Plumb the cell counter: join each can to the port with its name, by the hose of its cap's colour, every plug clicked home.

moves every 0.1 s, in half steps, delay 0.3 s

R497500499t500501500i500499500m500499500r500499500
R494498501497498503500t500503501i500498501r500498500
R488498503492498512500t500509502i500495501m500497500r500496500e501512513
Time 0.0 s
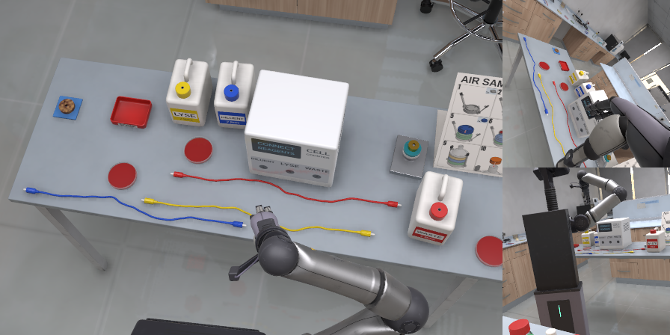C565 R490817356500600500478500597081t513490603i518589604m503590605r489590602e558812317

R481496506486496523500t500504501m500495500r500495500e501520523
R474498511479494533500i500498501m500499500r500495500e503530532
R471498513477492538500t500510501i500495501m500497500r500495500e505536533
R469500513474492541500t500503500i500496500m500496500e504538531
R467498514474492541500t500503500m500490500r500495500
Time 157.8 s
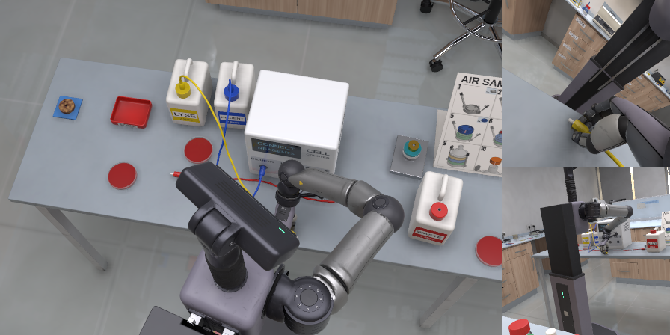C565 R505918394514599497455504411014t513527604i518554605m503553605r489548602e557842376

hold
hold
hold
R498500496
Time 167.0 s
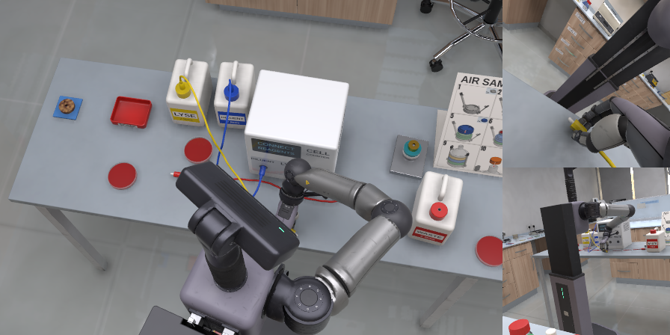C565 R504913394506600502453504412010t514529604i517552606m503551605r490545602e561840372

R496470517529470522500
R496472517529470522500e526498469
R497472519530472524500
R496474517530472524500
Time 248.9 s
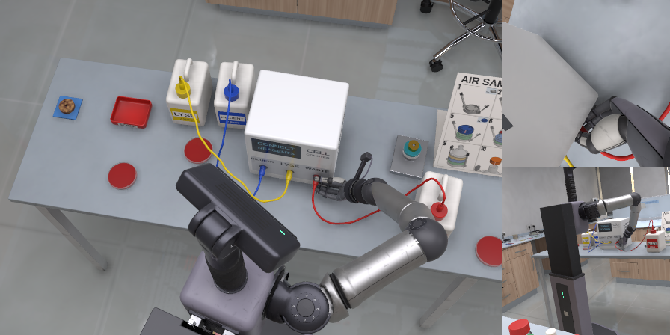C565 R525905425409515539518598504009t512528604i516550606m502550605r490545602e574822356

Rt501516494i500491496m501497498r500502500
Rt500501499i501502499m500505500r499510501
Rt500491500i501509500m500508500r499514501
Rt500489500i501510500m500509500r500510500
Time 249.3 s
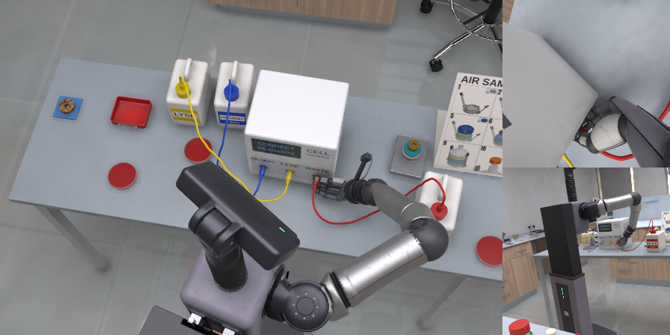C565 R525905425409515539518598504009t513528604i516550606m503550605r490545602e574822355

Rt499489500i501509500m501508500r500508500
Rt500495500i501504500m501504500
Rr500503500
R499498498t500501500i500499500
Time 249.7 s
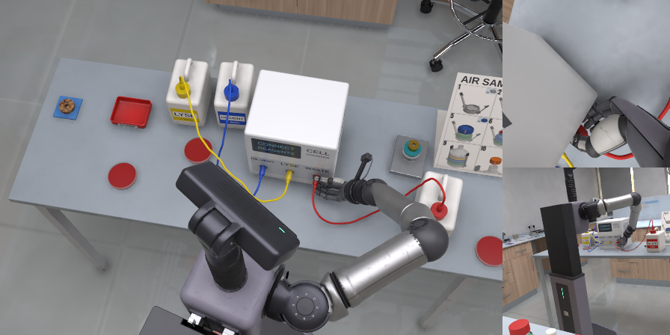C565 R525905425409515539518598504025t513520604i517559605m503558605r489558602e574822355

R508496494
R520492485
R520492461
R514492437
R506494428
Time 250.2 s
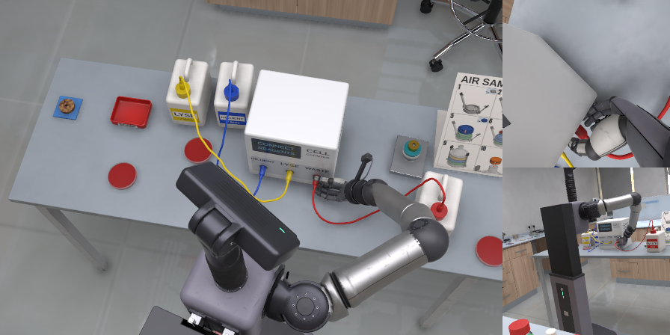C565 R526905424409515539518598504030t513518604i518561605m504560605r489561602e574822354

R501494432
R499496448
R497498462
hold
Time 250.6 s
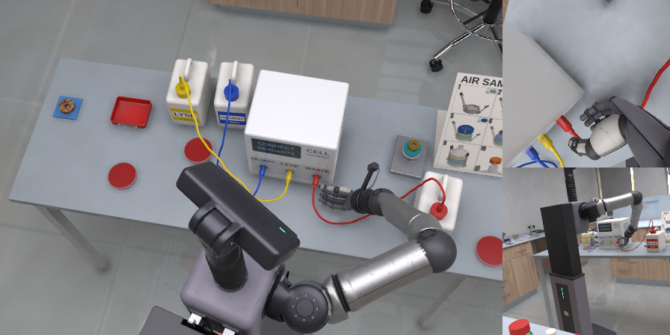C565 R529904416409515540518598504030t513518604i518561605m504560605r489561602e577820347

hold
hold
hold
R509484501
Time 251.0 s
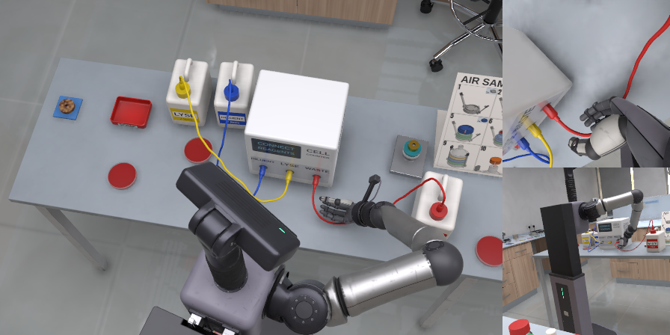C565 R529903409409515540518598504030t513518604i518561605m504560605r489561602e579818341

R519466498t500495500i500505500m500505500r500505500
R524436494
R520412487
R513394479t500491500i500509500m500509500r500509500
R505386472t500496500i500503500m500504500r500504500e485430428
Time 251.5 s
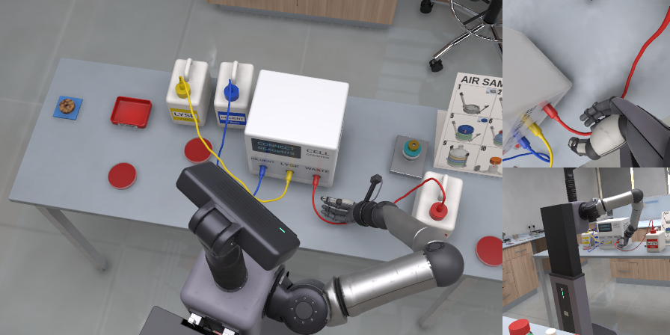C565 R531901408409515539518598504031t513518604i518561605m504561605r489562602e579817340

R502386469t500489500i500510500m500511500r500510500
R503388471t500497500i500502500m500502500r500502500
R504400474t500490500i500510500m500510500r500510500
R504414479t500497500i500503500m500502500r500503500
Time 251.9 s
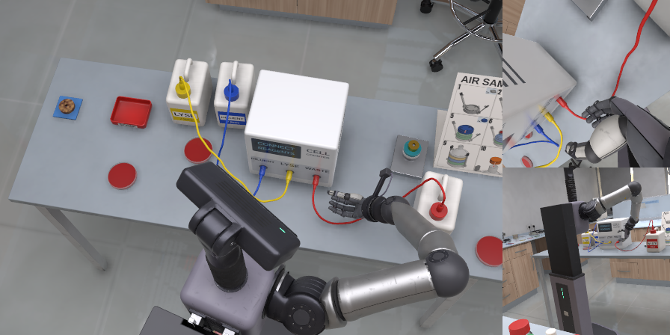C565 R534886406410515540519598504048t513509604i518570605m504570605r489570602e577805331

R502436484t500490500i500511500m500510500r500510500
R500456489t500492500i500507500m500508500r500508500
R498476494i500507500
R497488499
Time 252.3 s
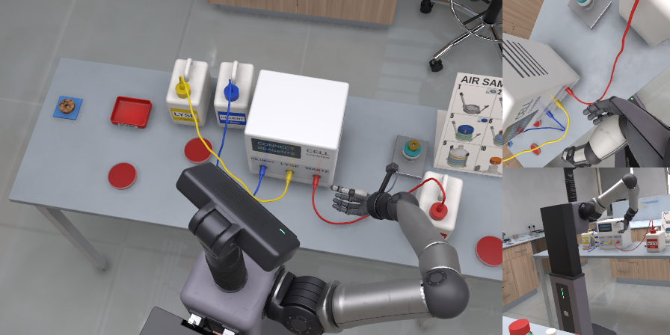C565 R535868401410515540519598504063t513502604i518577606m504577605r489578603e573796320

Rt500499500
hold
hold
hold
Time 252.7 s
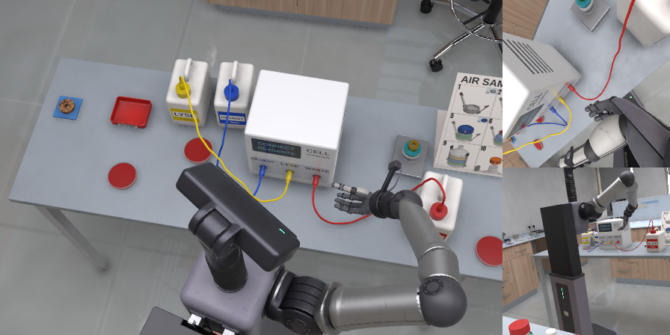C565 R535863399409515539518598504079t512494604i518586605m503585605r489586603e571793316

hold
hold
hold
R499500503
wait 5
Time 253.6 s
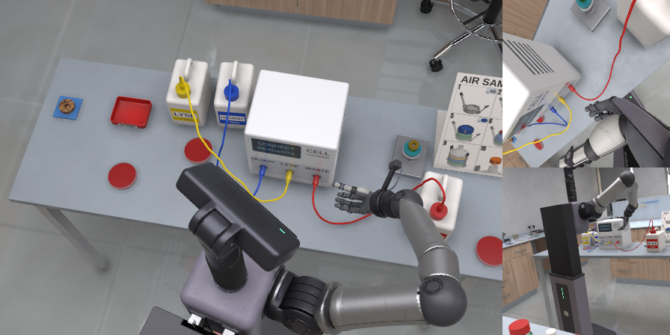C565 R535862400409515539518598504079t512493604i518586605m503585605r489586603e571793316

hold
hold
hold
hold
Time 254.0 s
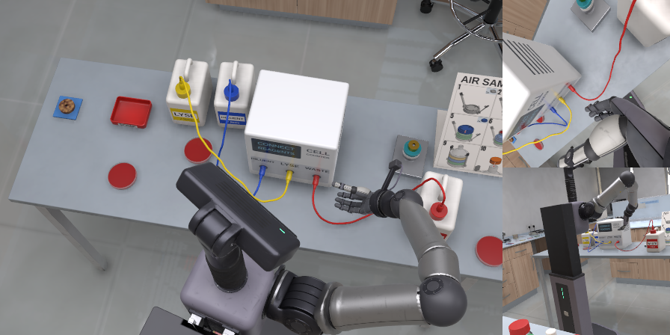C565 R535862400409515539518598504079t512493604i518586605m503585605r489586603e571793317

hold
hold
hold
hold
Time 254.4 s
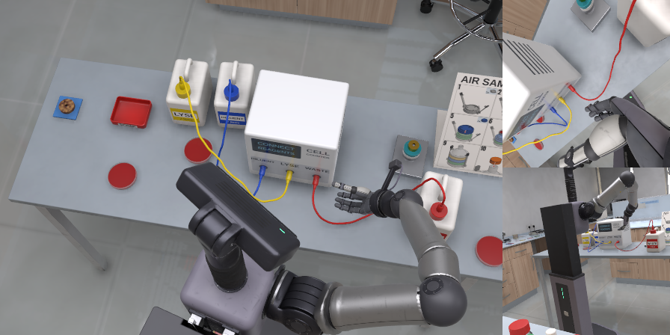C565 R535863400409515539518598504079t512493604i518586605m503585605r489586603e571793317

done
